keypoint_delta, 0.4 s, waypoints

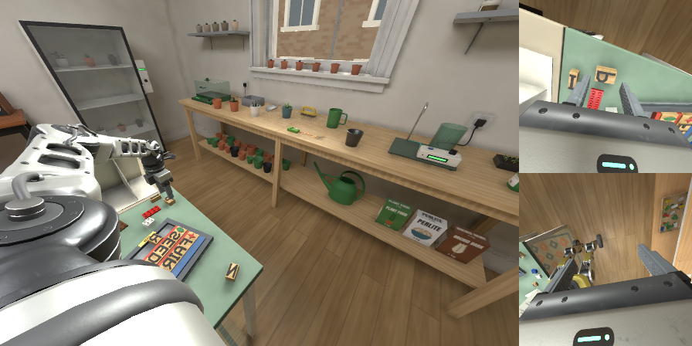R 439 133 -101, 0 100 0, 77 0 -64, 110. L -393 496 539, 0 100 0, 82 0 -57, 54. Base. Head 40 36. Camera 1374, 0 59 81, 100 0 0

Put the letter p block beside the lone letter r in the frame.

R500500500 L501505500500500500500500500 B500500500
